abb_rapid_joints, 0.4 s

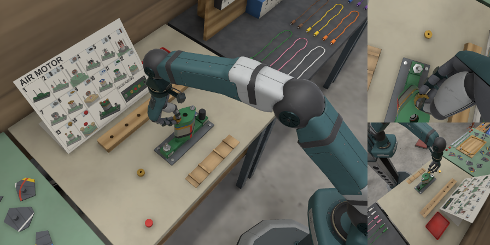R joints 34 43 65 72 -54, 523 -339 169, -57 -20 -80, 75 27 -60, 7, tips 15 36 123, 21 57 125, 4 60 125. Torso joints 630. Base. Camera 514 237 964, -2 -58 -82, -100 3 0
MoveAbsJ [34.5,42.7,65.3,72.2,-54.0], vmax, fine, tool0;
g_MoveTo 7.4;
Set_thumb [14.9,36.3,123.4];
Set_index [21.2,57.1,124.9];
Set_middle [3.6,60.2,125.0];
Set_torso [629.7];
Set_base [0.0,0.0,0.0];

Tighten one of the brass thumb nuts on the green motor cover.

MoveAbsJ [38.3,44.5,62.0,73.7,-4.7], vmax, fine, tool0;
g_MoveTo 0.0;
Set_thumb [15.3,37.9,122.1];
Set_index [20.3,53.2,123.7];
Set_middle [3.8,57.4,124.1];
